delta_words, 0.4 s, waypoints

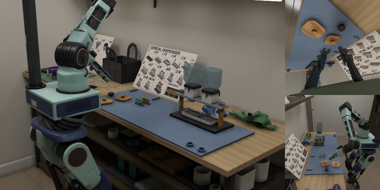R -199 524 1974, 67 74 3, 0 -4 100, 47. Base. Camera 669, 0 30 95, 100 -1 0

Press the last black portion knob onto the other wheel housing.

R left 16 down 41 away 40 tipaway 2 ccw 12 tipright 23 B500500500
